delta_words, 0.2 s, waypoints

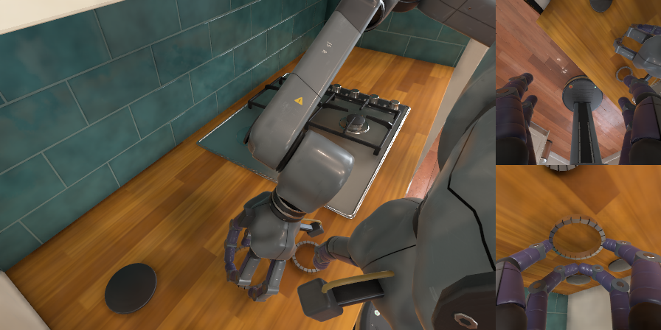R -24 504 251, -42 91 -6, 14 0 -99, 83, tips 22 -52 176, 22 50 176, -22 8 168, -22 -8 168. L 121 319 81, 0 100 0, -17 0 99, 151, tips 22 88 176, 22 -88 176, -22 -88 176, -22 88 176. Camera 1460, -1 69 72, 100 2 0

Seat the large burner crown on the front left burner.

R right 10 up 32 away 14 tipaway 0 close 15t500529495i500458490m500498499r500502499 L right 1 tipaway 0
